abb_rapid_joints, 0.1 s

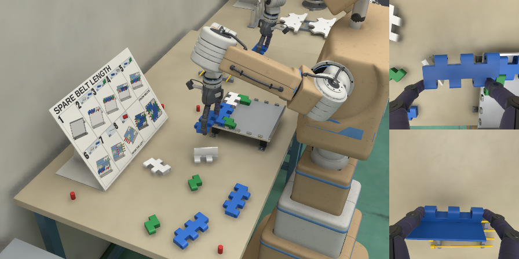R joints 118 51 -119 108 -73 7 56, 405 -360 974, 13 0 -99, 0 100 0, 92, tips 0 -55 146, 0 54 147. L joints 115 21 -115 108 -69 16 -90, 374 186 975, 0 1 -100, 9 -100 -1, 91, tips 0 56 146, 0 -52 146. Torso joints 522. Base. Camera -116 1219 1830, 37 -70 -61, -88 -47 0
T_ROB_R: MoveAbsJ [117.6,50.5,-119.2,108.1,-73.1,7.0,55.6], vmax, fine, tool0;
T_ROB_R: g_MoveTo 92.1;
T_ROB_R: Set_thumb [0.0,-55.0,146.3];
T_ROB_R: Set_index [0.0,53.7,146.9];
T_ROB_L: MoveAbsJ [115.4,21.2,-114.7,108.1,-68.8,16.4,-90.1], vmax, fine, tool0;
T_ROB_L: g_MoveTo 90.9;
T_ROB_L: Set_thumb [0.0,55.9,145.8];
T_ROB_L: Set_index [0.0,-51.6,146.4];
Set_torso [522.0];
Set_base [0.0,0.0,0.0];

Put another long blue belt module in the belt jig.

T_ROB_R: g_MoveTo 76.8;
T_ROB_R: Set_thumb [0.0,-28.2,145.2];
T_ROB_R: Set_index [0.0,15.9,142.5];
T_ROB_L: MoveAbsJ [114.1,13.7,-111.0,107.2,-69.1,16.7,-82.8], vmax, fine, tool0;
T_ROB_L: g_MoveTo 75.7;
T_ROB_L: Set_thumb [0.0,38.1,145.9];
T_ROB_L: Set_index [0.0,-25.7,144.4];
Set_base [0.1,-0.2,0.0];
